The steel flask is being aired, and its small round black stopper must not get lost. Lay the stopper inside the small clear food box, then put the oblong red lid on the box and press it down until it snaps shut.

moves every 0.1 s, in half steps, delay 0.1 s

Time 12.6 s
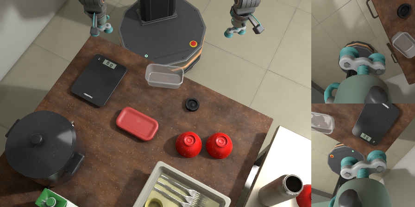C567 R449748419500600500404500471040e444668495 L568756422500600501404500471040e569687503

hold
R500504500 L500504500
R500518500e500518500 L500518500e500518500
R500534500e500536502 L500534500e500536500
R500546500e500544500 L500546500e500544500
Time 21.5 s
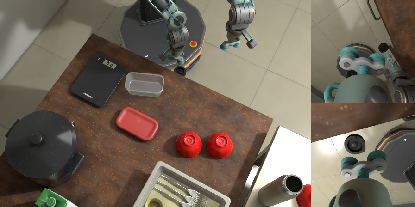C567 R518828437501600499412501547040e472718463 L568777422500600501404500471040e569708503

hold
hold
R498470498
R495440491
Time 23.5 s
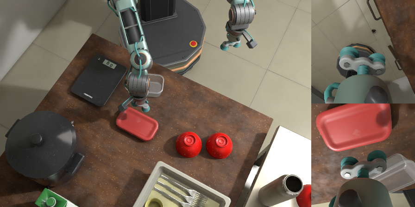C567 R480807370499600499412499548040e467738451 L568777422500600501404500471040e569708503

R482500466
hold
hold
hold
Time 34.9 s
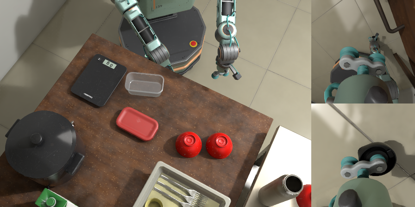C567 R522997453499600498411498454000e499872472 L568836422500600501404500471040e569767503

Re493500495
R500500500503498494500
hold
R502500500501500494500
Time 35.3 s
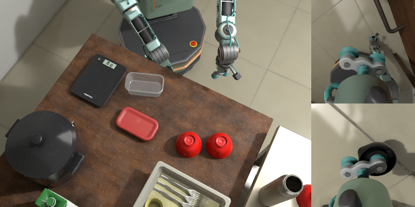C567 R522997453499600499411499455000e498872471 L568836422500600501404500471040e569767503

hold
R500500500503500494500
hold
hold
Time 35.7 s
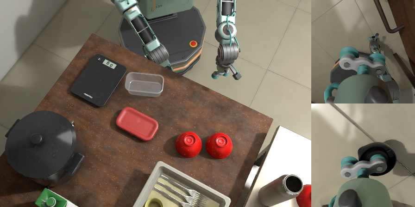C567 R522997453500600500411500455000e498872471 L568836422500600501404500471040e569767503

hold
R500496500 L500496500
R500486500e500488500 L500486500e500486500
R500476500e500478502 L500476502e500474500
R500468500e494470499 L498466502e500466500
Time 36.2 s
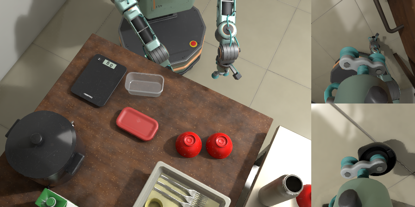C567 R522996453500600500411500455000e498870471 L568834422500600501404500471040e569766503

R500460500e493462495 L498460500e500462500
R500450500e495452493 L500452500e500456502
R500444500e498444489 L502444500e500454502
R500450500e495452493 L500450500e500456502
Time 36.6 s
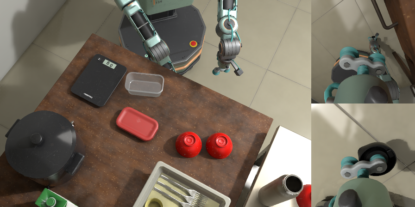C567 R522987453500600500411500455000e499861470 L568825422500600501404500471040e569757503

R500456500e495458495 L500456500e500456500
R500458500e494460497 L500458500e500456500
R500454498e495456495 L500454500e500456502
R500456500e492460497 L500456500e500458500
